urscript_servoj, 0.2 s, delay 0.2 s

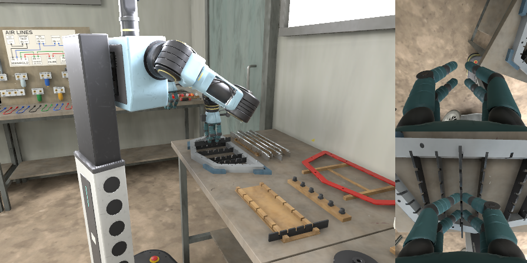R joints 53 20 -76 98 -124 95 2, 404 -21 60, 0 -1 -100, -33 -94 1, 0, tips 19 -6 130, 19 7 131, -19 8 131, -19 -6 131. L joints 73 78 -80 119 -96 86 -49, 402 322 163, 0 0 -100, 0 -100 0, 13, tips 19 14 131, 19 -14 131, -19 -14 131, -19 14 131. Torso joints 740. Base. Camera -394 -935 467, 59 75 -29, 78 -62 -2
servoj([0.9334, 0.3485, -1.3323, 1.7130, -2.1673, 1.6499, 0.0331]) # right
rq_move(255) # right
set_thumb([0.019, -0.006, 0.130]) # right
set_index([0.019, 0.007, 0.131]) # right
set_middle([-0.019, 0.008, 0.131]) # right
set_ring([-0.019, -0.006, 0.131]) # right
servoj([1.2809, 1.3624, -1.3987, 2.0774, -1.6769, 1.4991, -0.8546]) # left
rq_move(226) # left
set_thumb([0.019, 0.014, 0.131]) # left
set_index([0.019, -0.014, 0.131]) # left
set_middle([-0.019, -0.014, 0.131]) # left
set_ring([-0.019, 0.014, 0.131]) # left
set_torso([0.740])
set_base([0.000, 0.000, 0.0000])

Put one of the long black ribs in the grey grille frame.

servoj([0.9250, 0.3436, -1.3511, 1.7141, -2.2111, 1.6425, 0.0808]) # right
set_thumb([0.019, 0.013, 0.119]) # right
set_index([0.019, -0.025, 0.110]) # right
set_middle([-0.019, -0.022, 0.110]) # right
set_ring([-0.019, 0.025, 0.110]) # right
rq_move(227) # left
set_base([0.000, 0.000, -0.0003])
